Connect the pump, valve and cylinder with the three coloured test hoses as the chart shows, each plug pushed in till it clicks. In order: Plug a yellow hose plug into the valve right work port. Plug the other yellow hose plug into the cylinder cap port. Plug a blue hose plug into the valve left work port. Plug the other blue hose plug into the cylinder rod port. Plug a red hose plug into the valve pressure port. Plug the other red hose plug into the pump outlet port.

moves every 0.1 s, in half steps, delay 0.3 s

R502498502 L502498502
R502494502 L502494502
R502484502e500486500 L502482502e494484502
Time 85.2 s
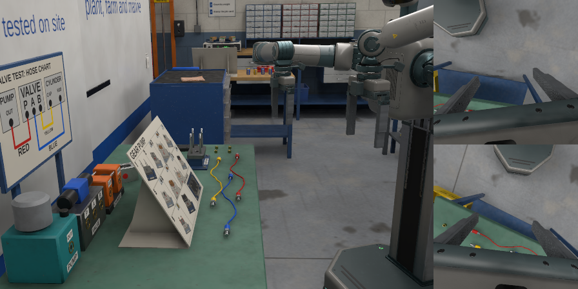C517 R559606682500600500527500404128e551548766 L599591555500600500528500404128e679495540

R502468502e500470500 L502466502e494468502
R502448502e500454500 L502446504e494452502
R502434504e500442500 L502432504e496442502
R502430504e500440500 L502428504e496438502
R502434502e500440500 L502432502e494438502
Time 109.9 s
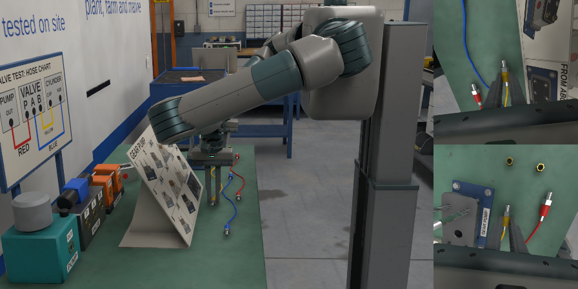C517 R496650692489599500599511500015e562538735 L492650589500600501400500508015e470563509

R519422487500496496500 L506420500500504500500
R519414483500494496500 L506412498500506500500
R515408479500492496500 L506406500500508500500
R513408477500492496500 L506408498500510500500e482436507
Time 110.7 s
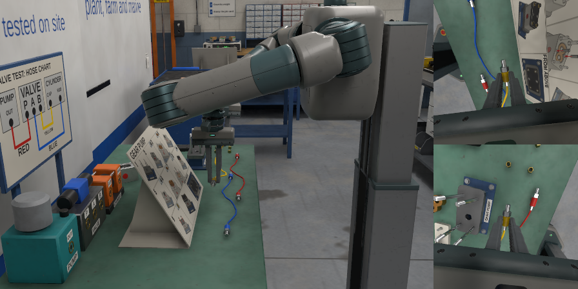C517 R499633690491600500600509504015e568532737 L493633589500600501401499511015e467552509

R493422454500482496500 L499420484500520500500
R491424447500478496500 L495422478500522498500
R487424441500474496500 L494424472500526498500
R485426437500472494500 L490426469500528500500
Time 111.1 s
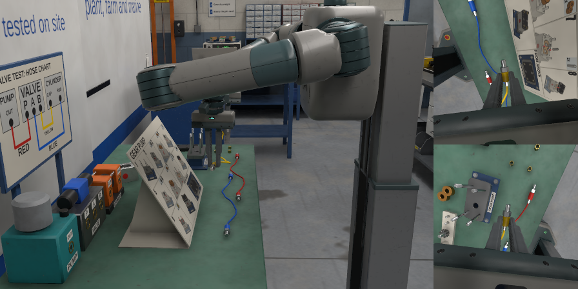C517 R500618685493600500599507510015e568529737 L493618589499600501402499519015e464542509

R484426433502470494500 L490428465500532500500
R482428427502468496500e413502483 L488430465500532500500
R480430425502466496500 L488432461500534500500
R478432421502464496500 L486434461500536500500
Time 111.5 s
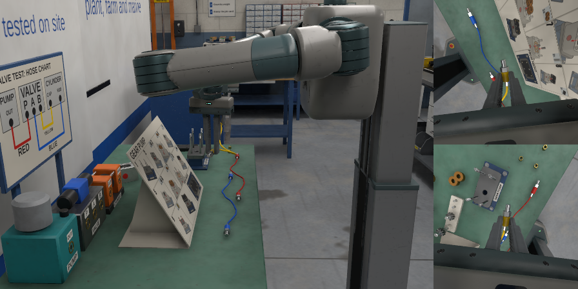C517 R498608678495600499598505521015e561529736 L492608586500600501405500530015e463533505

R478434421500464496500 L484436459500536500500
R478438421500464496500e398490466 L482436459498536500500
R476440423500464498500 L482438459498536500500
R476442425500464498500 L482442461500536500500
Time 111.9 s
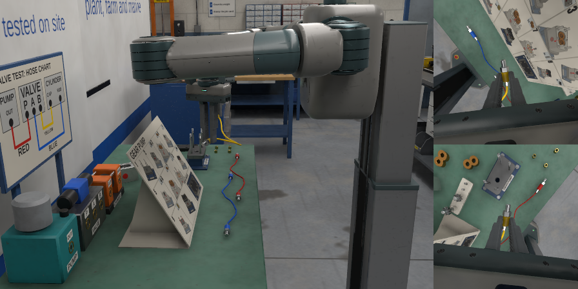C517 R495597667498600500593502537015e548529733 L490597581500600501411500546015e463525499

R474442426500466500500 L480444463500536500500
R474444430500466500500 L478446465500536500500
R470446432500466500500 L476448467500536500500
R466448432500464500500 L472448468500536500500
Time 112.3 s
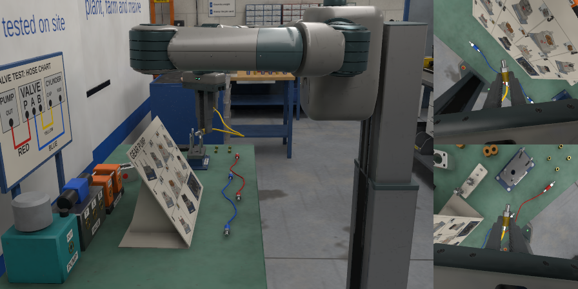C517 R491587654500600500582500557015e532528728 L486587574500600501424500564015e464518492

R462448432500464500500 L468450468500536500500
R458450432500464500500 L460450468500536500500
R454452433500462500500 L456452470500536500500
R450452433500462502500 L452454469500538502500
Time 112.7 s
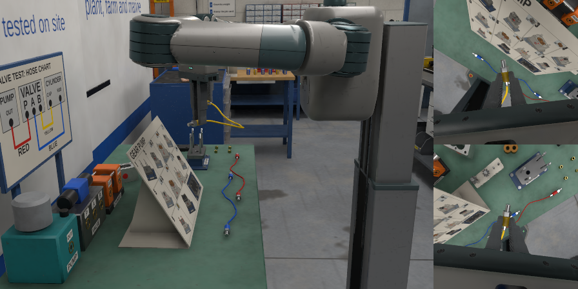C517 R486579644500600500570500571015e519525720 L482579569501600501438500578015e466514486

R448454433500462502500e431466438 L448456469500538502500
R446454433500460502500e437448438 L446456469500540502500
R442456433500460502500 L442458469500540500500
R437458434500460502500 L440460469500540500500
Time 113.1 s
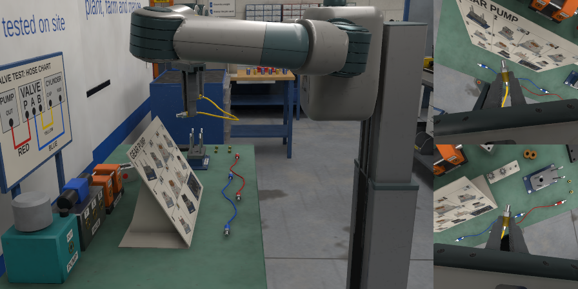C517 R479572633500600500555500584015e507522711 L476571565501600500454500589015e468511480

R435462434500460502500e446464433 L436462470500540500500
R433464436500458500500e452452433 L434464470500540502500
R437468438500460500500 L436466470500538502500
R443470445500464502500 L443470473500536502500
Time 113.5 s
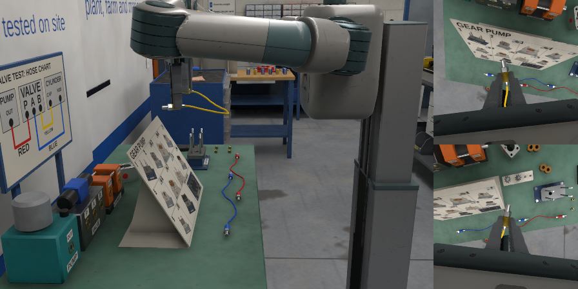C517 R469565623500600500536500593015e497515701 L467565560501600500474500597015e469509476

R454476455500472502500 L453476477500530502500e504494492
R466482468500478502500 L465484484500522500500
R479488481 L478490491500514500500
hold
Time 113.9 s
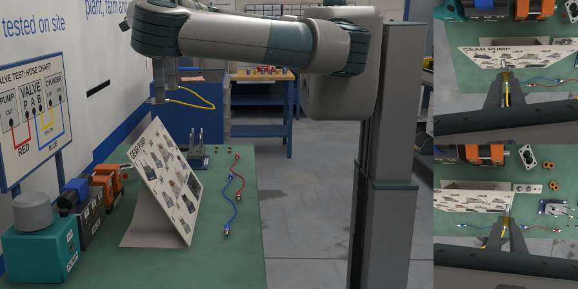C517 R459560613501600500515500599015e490508691 L456560556501600500495500600015e470508474

hold
hold
hold
hold
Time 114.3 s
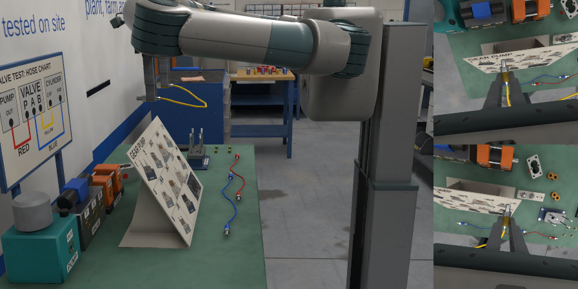C517 R454558609500600500505500600015e487507686 L451558553501600500505500600015e471507473

hold
hold
L504498502
hold
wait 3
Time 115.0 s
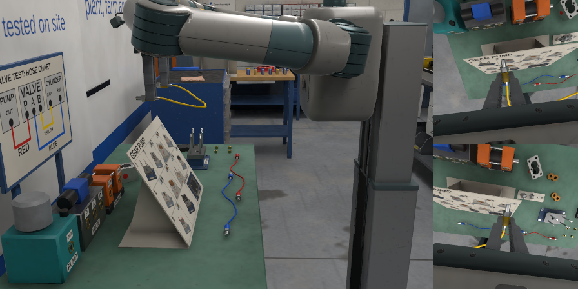C517 R454558609500600500505500600015e487507686 L451558554501600500505500600015e471507473

R494498498 L494498500
R484500497 L484498499
R468500496 L470500498500500502500
R456502496 L458502498
R446506493e483502475 L446506497
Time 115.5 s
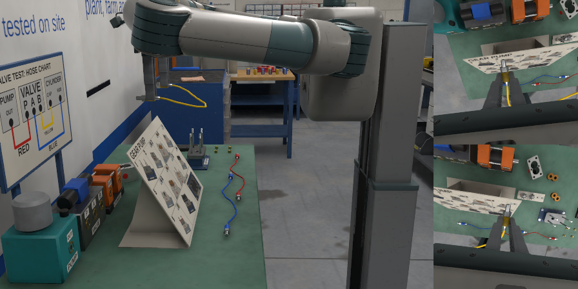C517 R454558609500600500505500600015e487507686 L451558554501600500505500600015e471507473

R440510491 L440510499
R436514491 L438514499
R438516491 L440518499
R442518493 L442520499
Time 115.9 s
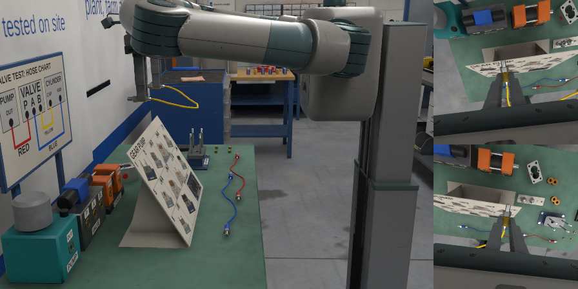C517 R447559608500600500505500600015e485508683 L444559553501600500505500600015e470508474

R448522493 L448522499502500504500
R454524493 L454524499
R460526494 L460526498
R466528492 L468528498
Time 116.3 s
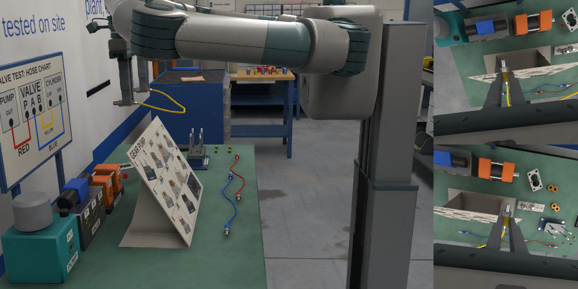C517 R438561607501600500505500600015e482509679 L435561553501600500505500600015e469510477

R472534492 L472534496
R476542493 L476540497
R478550493 L478548499
R480556493 L480556499e495528510
